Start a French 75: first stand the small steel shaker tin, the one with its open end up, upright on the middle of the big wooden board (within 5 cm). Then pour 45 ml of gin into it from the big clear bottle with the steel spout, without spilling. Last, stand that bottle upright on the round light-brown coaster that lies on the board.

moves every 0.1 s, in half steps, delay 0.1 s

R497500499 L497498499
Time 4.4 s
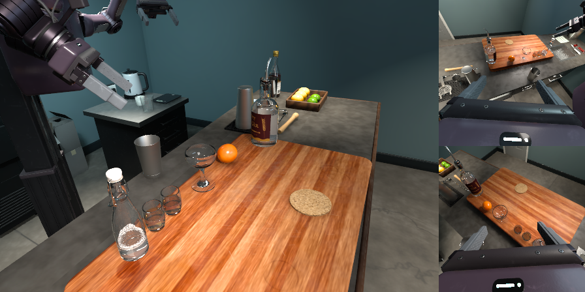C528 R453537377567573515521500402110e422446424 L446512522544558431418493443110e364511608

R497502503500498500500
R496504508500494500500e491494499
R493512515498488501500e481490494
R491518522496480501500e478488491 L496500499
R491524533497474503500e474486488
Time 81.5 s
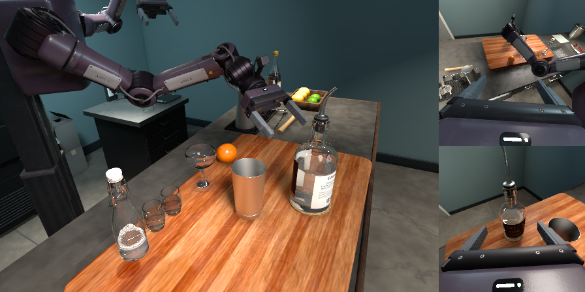C528 R540567395550549429418499443110e436555454 L446512522543558431418493443110e363511608

hold
hold
hold
hold
hold
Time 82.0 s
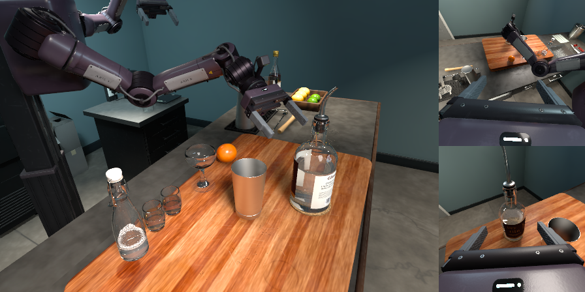C528 R540567395550549429418499443110e436555454 L446512522543558431418493443110e363511608

done
